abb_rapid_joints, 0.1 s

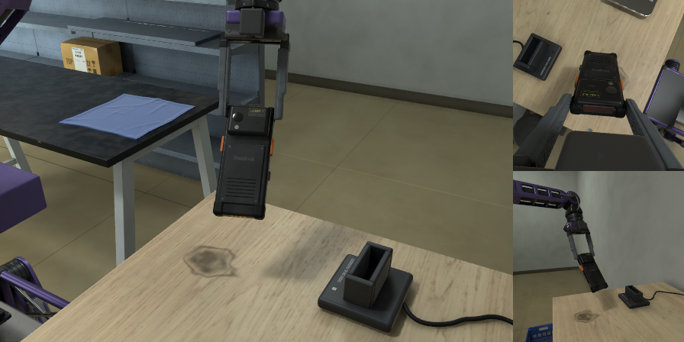R joints -39 38 -18 55 -14 89 94, 578 199 219, 15 -40 -91, -94 -35 0, 69. Torso joints 55. Camera 918 -371 468, -44 77 -46, 87 50 -1
MoveAbsJ [-38.6,38.4,-18.1,55.1,-13.8,89.5,94.1], vmax, fine, tool0;
g_MoveTo 68.9;
Set_torso [55.0];

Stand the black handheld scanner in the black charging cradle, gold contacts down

MoveAbsJ [-42.8,37.5,-20.0,59.1,-21.0,86.0,93.0], vmax, fine, tool0;
g_MoveTo 66.0;
